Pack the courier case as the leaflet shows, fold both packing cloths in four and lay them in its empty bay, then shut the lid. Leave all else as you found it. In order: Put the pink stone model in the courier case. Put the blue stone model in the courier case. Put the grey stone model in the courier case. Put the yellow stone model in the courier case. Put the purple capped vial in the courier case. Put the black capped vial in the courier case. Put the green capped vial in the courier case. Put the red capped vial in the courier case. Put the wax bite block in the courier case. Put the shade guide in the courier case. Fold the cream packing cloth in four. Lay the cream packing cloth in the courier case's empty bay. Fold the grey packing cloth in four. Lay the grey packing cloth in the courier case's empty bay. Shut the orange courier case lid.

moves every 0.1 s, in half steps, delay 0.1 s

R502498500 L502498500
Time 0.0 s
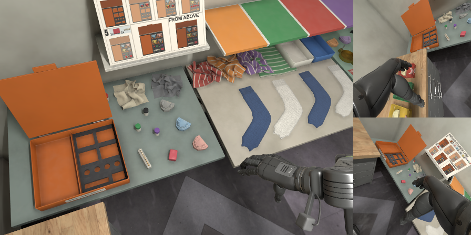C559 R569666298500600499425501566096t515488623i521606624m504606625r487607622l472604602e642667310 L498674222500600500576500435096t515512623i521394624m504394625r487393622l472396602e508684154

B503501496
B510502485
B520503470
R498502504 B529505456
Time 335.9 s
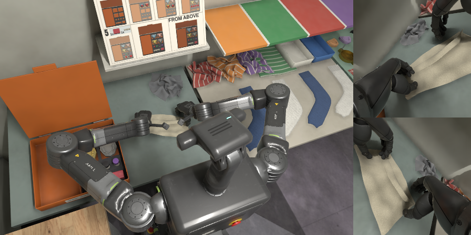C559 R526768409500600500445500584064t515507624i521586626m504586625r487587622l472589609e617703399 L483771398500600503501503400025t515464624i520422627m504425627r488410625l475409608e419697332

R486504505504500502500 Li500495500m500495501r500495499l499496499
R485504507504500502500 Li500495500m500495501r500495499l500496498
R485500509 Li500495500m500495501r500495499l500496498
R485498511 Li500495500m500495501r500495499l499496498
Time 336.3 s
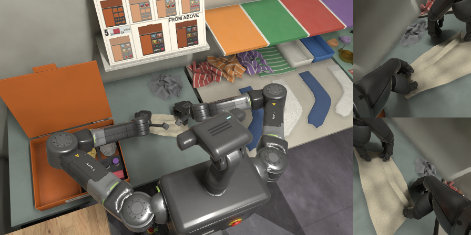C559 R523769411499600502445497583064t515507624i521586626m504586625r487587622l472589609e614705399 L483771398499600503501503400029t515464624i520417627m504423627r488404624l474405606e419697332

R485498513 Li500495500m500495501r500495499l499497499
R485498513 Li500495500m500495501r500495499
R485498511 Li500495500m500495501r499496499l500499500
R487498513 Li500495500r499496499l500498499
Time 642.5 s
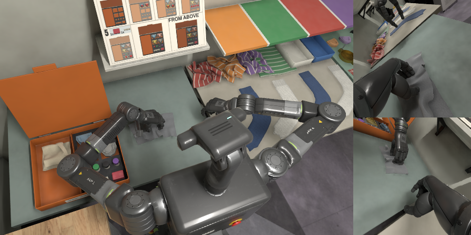C559 R556749401494600503413494550028t515517625i515576625m506543574r490540566l479540559e656693371 L491771394502600501407502463037t515480624i521427625m504427625r488426622l472424609e422726324

hold
hold
Lt500495500i500505500m500505500r500506500l500505500
hold
Lm500505500r500506500
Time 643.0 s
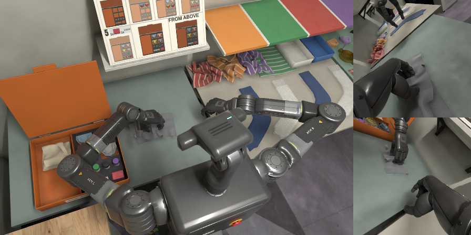C559 R556749400494600503413494550028t515517625i515576625m506543574r490540566l479540559e656693371 L491771394502600502407502463034t515478624i521428625m504429625r488429622l472426609e422727324

Lt500496500i500504500m500503500l500504500
Lt501495499i500503499r500505500l500506500
Lt501488497i500507498m500503499r500505500l500506500
Lt502482495i500510497m500505498r500505500l500505500
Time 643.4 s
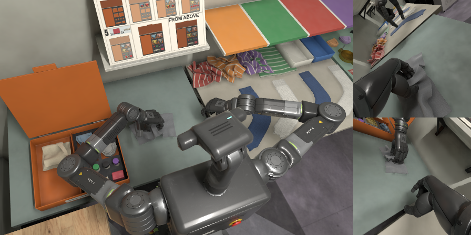C559 R556749400494600503413494550028t515517625i515576625m506543574r490540566l479540559e656693371 L491771394502600502407502463025t515473624i521432625m504433625r488434622l472432609e422727324

hold
Li500506499m500503499l500502500
L498500498500500500500t500495499i499504500m500503500r500502499l500502500
Lr500503499l501502500
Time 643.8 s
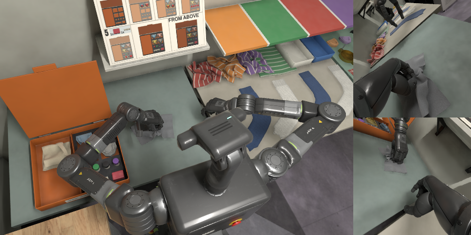C559 R556749401494600503413494550028t515517625i515576625m506543574r490540566l479540559e656693371 L491772394502600501407502463005t517459620i521440623m504438623r488438622l472436609e422727324

Lt500495499i500505500m500503500r500503500l501503500
Lt500494498i500505499m500503500r500503500l500503500
Lt500493498i500505499m500503500r500503500l500503500
Lt500492498i500506499m500503500r500503500l500503500
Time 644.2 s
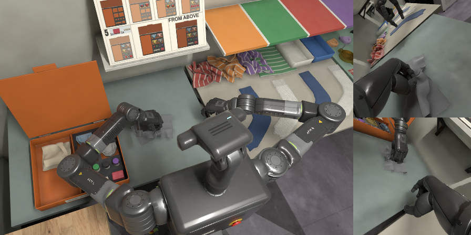C559 R556749401494600503413494550028t515517625i515576625m506543574r490540566l479540559e656693371 L491772394502600501407502463002t516459621i521442624m504441624r488441622l472440609e422727324

Lm500503499
Lt501492497m500504499r500503500l500502500
Lt501490497i499507498r500503500l500502500
Ll500502500
Lm501504499
Lt501489496i500508497r500502500l500502500
Lm500505499
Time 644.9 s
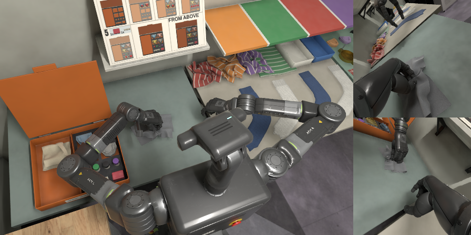C559 R556749400494600503413494550028t515517625i515576625m506543574r490540566l479540559e656693371 L491771394502600501407502463001t516459622i520442625m504443625r487445622l472444609e422727324

hold
hold
Li500509497r500502499
Ll500501500
hold
Lt500488495i499509497m501505498
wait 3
L498500498
L498498498
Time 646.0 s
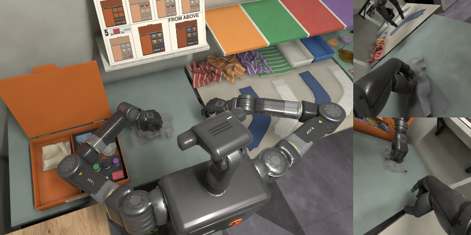C559 R556749400494600503413494550028t515517625i515576625m506543574r490540566l479540559e656693371 L491771394502600502407502463001t517459622i521443625m504444625r487447622l472446609e422727324

L498496498
L498494498
L500492498
L500492498
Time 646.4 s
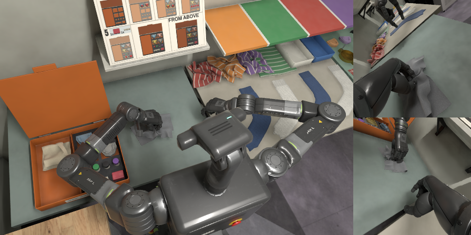C559 R556749401494600503413494550028t515517625i515576625m506543574r490540566l479540559e656693371 L491771394502600501407502463001t517459622i521443625m504444625r487447622l472446609e422726324

L500488498
L500484498
L500482498
L500480498
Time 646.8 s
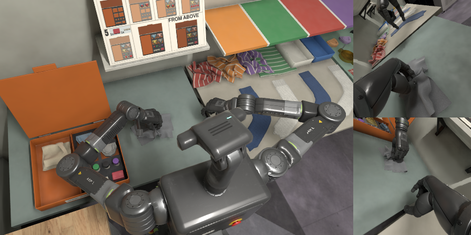C559 R556749401494600503413494550028t515517625i515576625m506543574r490540566l479540559e656693371 L491768394502600501407502463001t517459622i521443625m504444625r487447622l472446609e422726325

L500480498
L500480498
L498480498
L498480498
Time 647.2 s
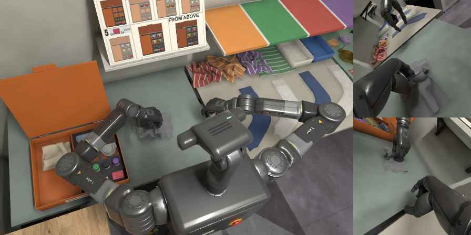C559 R556749401494600503413494550028t515517625i515576625m506543574r490540566l479540559e656693371 L491764394502600501407502463001t517459622i521443625m504444625r487447622l472446609e422724325

L498480498e496486504
L498480498e496484504
L498478498
L498478498
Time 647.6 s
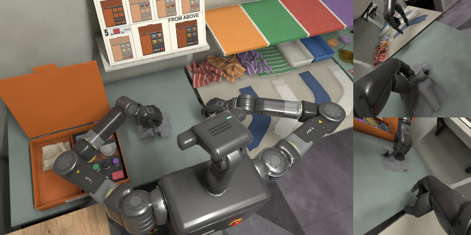C559 R556749401494600503413494550028t515517625i515576625m506543574r490540566l479540559e656693371 L491760394502600501407502463001t517459622i521443625m504444625r487447622l472446609e421721326

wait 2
L500498498
hold
L500496498
L500484496
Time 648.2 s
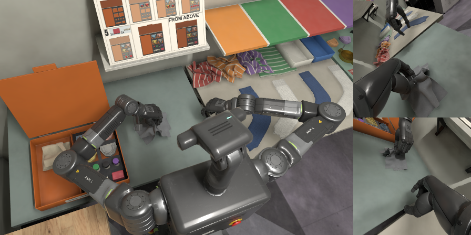C559 R556749401494600503413494550028t515517625i515576625m506543574r490540566l479540559e656693371 L491758394502600501407502463001t517459622i521443625m504444625r487447622l472446609e421720326

L500472496
L500466496
L500464496
L500464496
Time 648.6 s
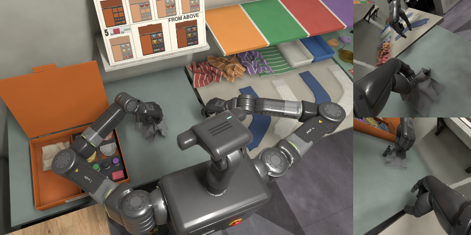C559 R556749401494600503413494550028t515517625i515576625m506543574r490540566l479540559e656693371 L491753393502600501407502463001t517459622i521443625m504444625r487447622l472446609e420718327

L498464498
L498466496
L498466496
L500464496
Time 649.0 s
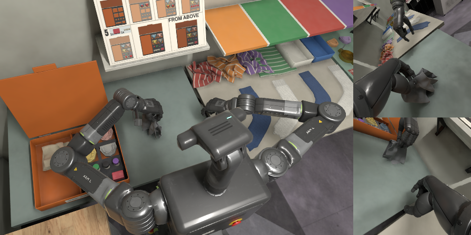C559 R556749401494600503413494550028t515517625i515576625m506543574r490540566l479540559e656693371 L491746393502600501407502463001t517459622i521443625m504444625r487447622l472446609e420716327

L500464494
L500466494
L498466496
L500466496
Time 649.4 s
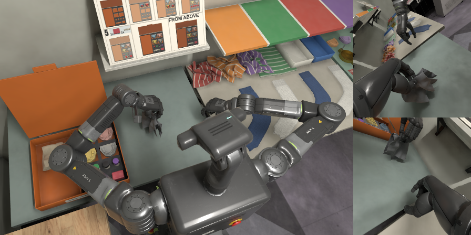C559 R556749401494600503413494550028t515517625i515576625m506543574r490540566l479540559e656693371 L491739392502600501407502463001t517459622i521443625m504444625r487447622l472446609e419712328

L500466496
L500478496
hold
L498498498
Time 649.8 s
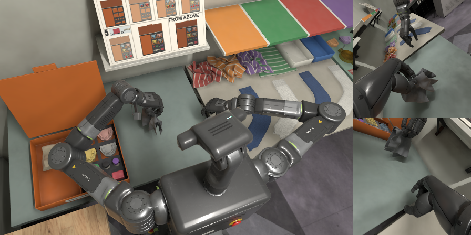C559 R556749401494600503413494550028t515517625i515576625m506543574r490540566l479540559e656693371 L491734392502600501407502463001t517459622i521443625m504444625r487447622l472446609e420710329

hold
hold
hold
hold
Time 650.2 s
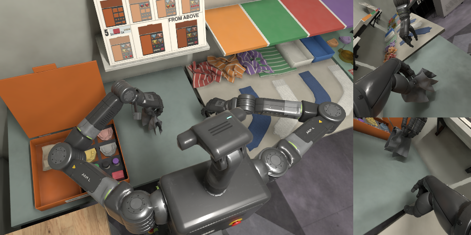C559 R556749401494600503413494550028t515517625i515576625m506543574r490540566l479540559e656693371 L491734392502600501407502463001t517459622i521443625m504444625r487447622l472446609e420710329

hold
hold
L496494496
L479478485
L469466478
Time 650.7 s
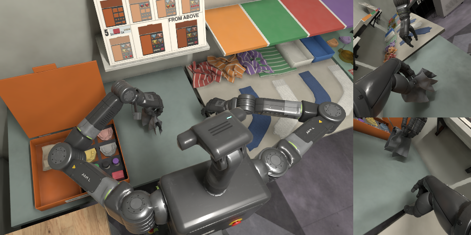C559 R556749401494600503413494550028t515517625i515576625m506543574r490540566l479540559e656693371 L491733392502600501407502463001t517459622i521443625m504444625r487447622l472446609e419710329

L512482495e502488506
L555504514e526494538
L518496503
L461480479
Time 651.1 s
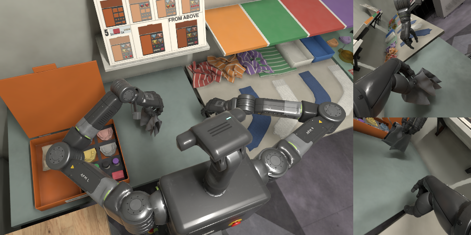C559 R556749400494600503413494550028t515517625i515576625m506543574r490540566l479540559e656693371 L493730391502600501407502463001t517459622i521443625m504444625r487447622l472446609e420707331

L487492485
L544512503
L536504506
L490486495
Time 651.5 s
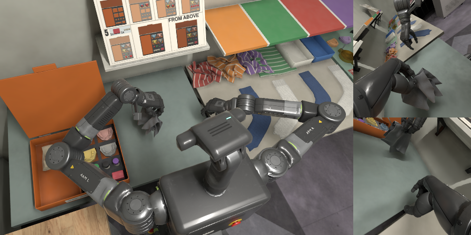C559 R556749400495600503413494550028t515517625i515576625m506543574r490540566l479540559e656693371 L494730390502600501407502463001t517459622i521443625m504444625r487447622l472446609e420708331

L475484490
hold
hold
hold
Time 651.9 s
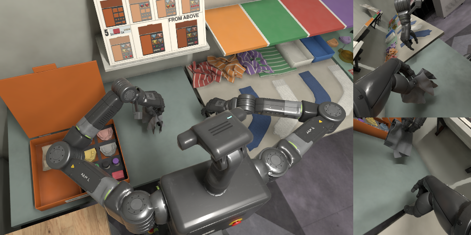C559 R556749401494600503413494550028t515517625i515576625m506543574r490540566l479540559e656693371 L492728389502600501407502463001t517459622i521443625m504444625r487447622l472446609e419707329

hold
hold
hold
hold
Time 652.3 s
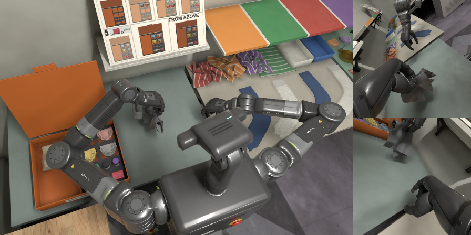C559 R556749401494600503413494550028t515517625i515576625m506543574r490540566l479540559e656693371 L492728389502600501407502463001t517459622i521443625m504444625r487447622l472446609e419707330

hold
hold
hold
hold
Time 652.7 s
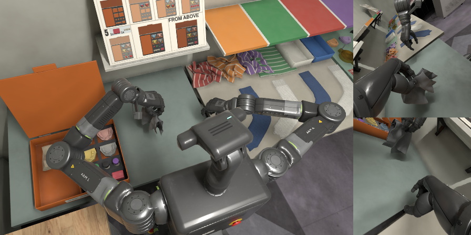C559 R556749401494600503413494550028t515517625i515576625m506543574r490540566l479540559e656693371 L492728389502600501407502463001t517459622i521443625m504444625r487447622l472446609e419707330

hold
hold
hold
hold
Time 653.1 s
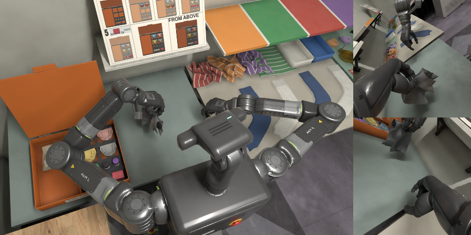C559 R556749401494600503413494550028t515517625i515576625m506543574r490540566l479540559e656693371 L492728389502600501407502463001t517459622i521443625m504444625r487447622l472446609e419707330

hold
hold
hold
hold
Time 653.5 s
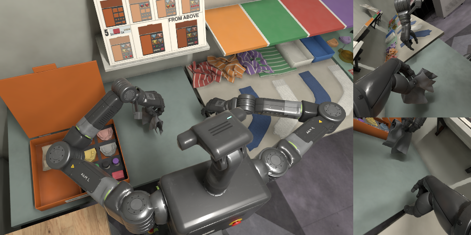C559 R556749401494600503413494550028t515517625i515576625m506543574r490540566l479540559e656693371 L492728389502600501407502463001t517459622i521443625m504444625r487447622l472446609e419707330

hold
hold
hold
hold
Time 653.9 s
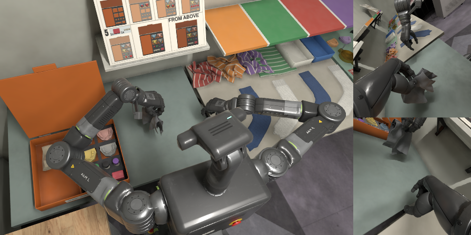C559 R556749401494600503413494550028t515517625i515576625m506543574r490540566l479540559e656693371 L492728389502600501407502463001t517459622i521443625m504444625r487447622l472446609e419707330

hold
hold
hold
hold
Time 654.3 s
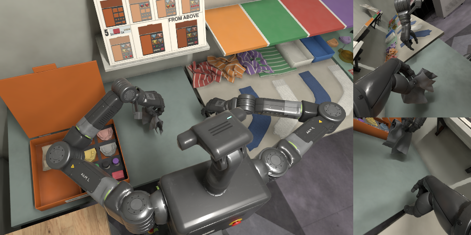C559 R556749401494600503413494550028t515517625i515576625m506543574r490540566l479540559e656693371 L492728389502600501407502463001t517459622i521443625m504444625r487447622l472446609e419707330

hold
hold
hold
hold
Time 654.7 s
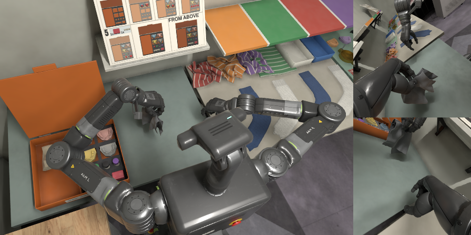C559 R556749401494600503413494550028t515517625i515576625m506543574r490540566l479540559e656693371 L492728389502600501407502463001t517459622i521443625m504444625r487447622l472446609e419707330

hold
hold
hold
hold
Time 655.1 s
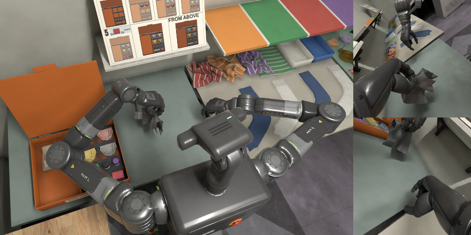C559 R556749401494600503413494550028t515517625i515576625m506543574r490540566l479540559e656693371 L492728389502600501407502463001t517459622i521443625m504444625r487447622l472446609e419707330

R492498493502498504500 L502498494500486500500
R485498489503496508500 L505498492500472500500
R481498485505494510500 L503498490500466500500
R479496487505494512500 L503498490500466500500
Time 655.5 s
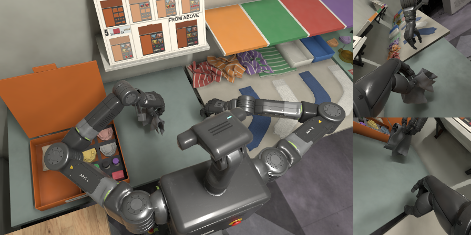C559 R554749400490599505413489548028t515517625i515576625m506543574r490540566l479540559e656693371 L493728388501600501413502452001t516459622i521443625m504444625r487447622l472446609e418707328

R481496487505494512500 L503498492500466500500
R481496489505496510500 L504498494502468498500e493488491
R481498489505496510500 L505498492502468498500
R479498489505494510500 L505498490500466500500
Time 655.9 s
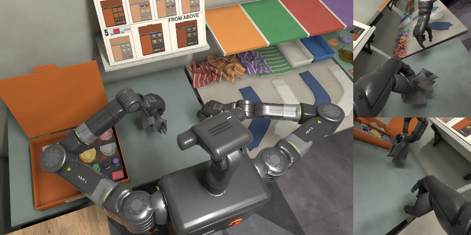C559 R549749397482598508412480544028t515517625i515576625m506543574r490540566l479540559e656695371 L494728387502600502427503432001t516459622i521443625m504444625r487447622l472446609e416705326

R479496489505494510500 L505498492500466500500
R479498487505494510500 L505498492500468500500
R481498487505496512500 L505500490500468500500
R481498487505496512500 L507500490500466500500
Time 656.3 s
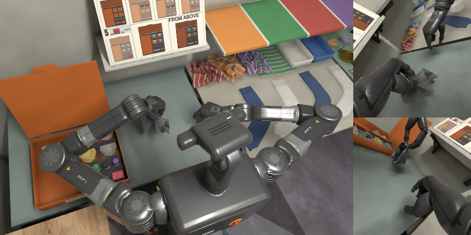C559 R545749395474596511412472539028t515517625i515576625m506543574r490540566l479540559e655696372 L495728386501600502446503416001t516459622i521443625m504444625r487447622l472446609e416703326

R481498489505494510500 L507498490500466500500
R481498489505494510500 L505496492500466500500
R481498489505496512500 L505498492500466500500
R481498487505496512500 L505498492500468500500
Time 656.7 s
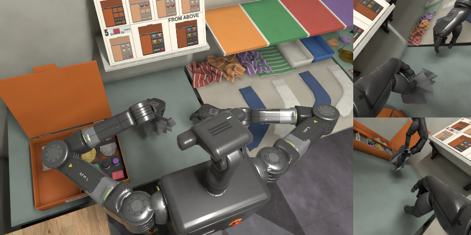C559 R540748393466593513414463535028t515517625i515576625m506543574r490540566l479540559e655698372 L496728385501600503469503405001t516459622i521443625m504444625r487447622l472446609e417702329

R481498487505494510500 L505498492500468500500
R481498489505494510500 L505498492500468502500
R486498493 L502498494500480502500
L500498498
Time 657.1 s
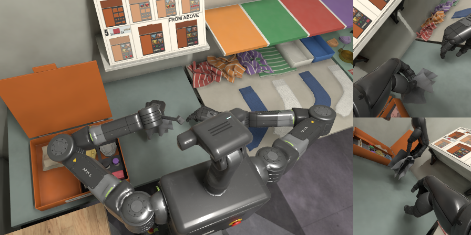C559 R536748391458590515416456530028t515517625i515576625m506543574r490540566l479540559e654701373 L498728383500600503491503400001t515459622i521443625m504444625r487447622l472446609e421701334

hold
hold
hold
hold
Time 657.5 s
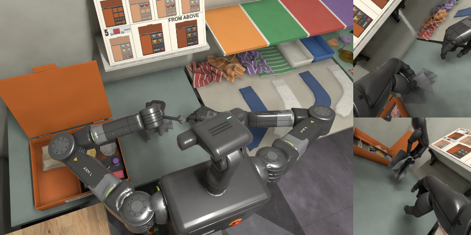C559 R536748391458589515416455530028t515517625i515576625m506543574r490540566l479540559e653702373 L497728383499600503492502400001t515459622i521443625m504444625r487447622l472446609e422701335

hold
hold
hold
hold
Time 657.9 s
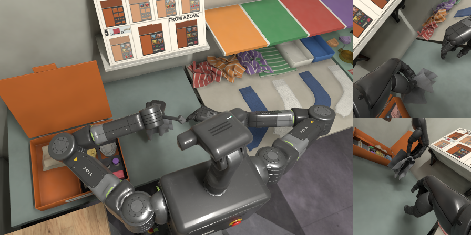C559 R536748391458589515416455530028t515517625i515576625m506543574r490540566l479540559e653702373 L498728383499600502492502400001t515459622i521443625m504444625r487447622l472446609e422701335

hold
hold
hold
hold
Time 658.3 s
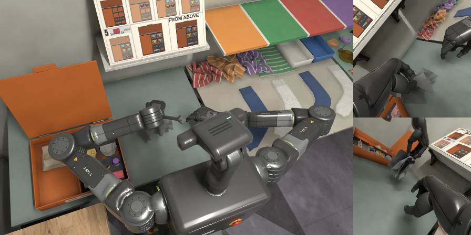C559 R536748391458589515416455530028t515517625i515576625m506543574r490540566l479540559e653702373 L498728383499600502492502400001t515459622i521443625m504444625r487447622l472446609e422701335

hold
hold
R492498501489508507500 L500496502
R486500503479514513500e496528500 L499496508
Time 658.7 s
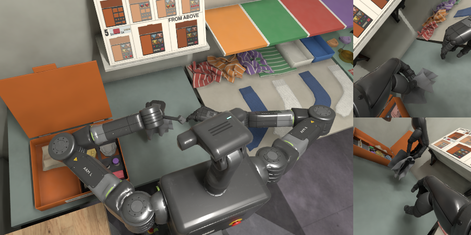C559 R536748391457589514416455531028t515517625i515576625m506543574r490540566l479540559e653702373 L497728383499600502492502400001t515459622i521443625m504444625r487447622l472446609e422701335

R484502505475518516500e494538498 L497494510
R484502507475518516500e494538496 L497494510
R484502507475518516500e494538496 L497492510
R484502505475518516500e494540494 L499492510
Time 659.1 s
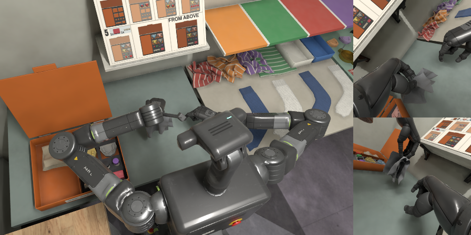C559 R532749392448586504427454550028t515517625i515576625m506543574r490540566l479540559e652708373 L497727386499600502492502400001t515459622i521443625m504444625r487447622l472446609e422701335

R484502505475518516500e492542493 L499492508
R484502507477518516500e493542491 L499492508
R484504507477518516500e491546489 L497494508
R484502505475518516500e489550485 L497492508
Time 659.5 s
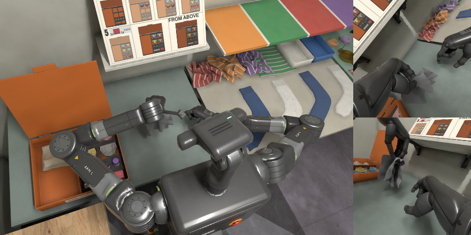C559 R528750393438579496440456567028t515517625i515576625m506543574r490540566l479540559e651717372 L497726388499600502492502400001t515459622i521443625m504444625r487447622l472446609e423700336

R486504503475518514500e489554483 L499492508
R486504505475518514500e487556479 L499492508
R484502505475518516500e483556479 L499494510
R484502503475518516500e482556477 L499492510
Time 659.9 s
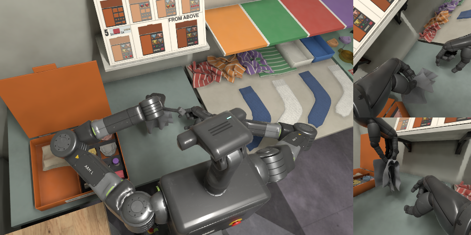C559 R525750394429570490454465582028t515517625i515576625m506543574r490540566l479540559e648728368 L497725390499600502492502400001t515459622i521443625m504444625r487447622l472446609e423699337

R484504503475518516500e478558472 L499494510
R484504505477518516500e476558470 L497492510
R484502505477518516500e472558468 L497492510
R484504503475518516500e470558466 L497494510
